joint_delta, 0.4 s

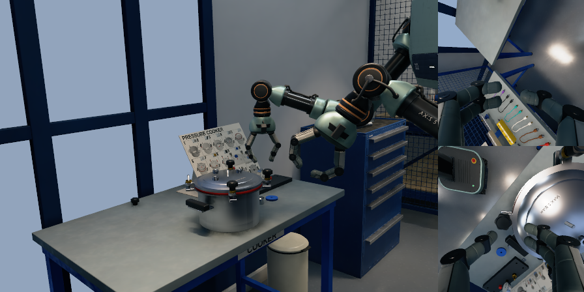R joints 33 -6 77 -6 -109 -11, 579 -193 234, 0 -1 -100, 98 22 0, 41, tips 0 -30 146, 12 28 146, -12 28 146. L joints -12 28 141 19 -90 22, 437 282 319, 58 0 -81, -81 0 -58, 25, tips 0 22 130, 12 -20 131, -12 -20 130. Torso joints 943. Base. Camera 438 1131 556, 21 -96 -20, -98 -21 -4

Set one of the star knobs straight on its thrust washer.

R508504490506503067501t500500499i500501500m500500500 Lt500501500i500500500m500500500 B500500500
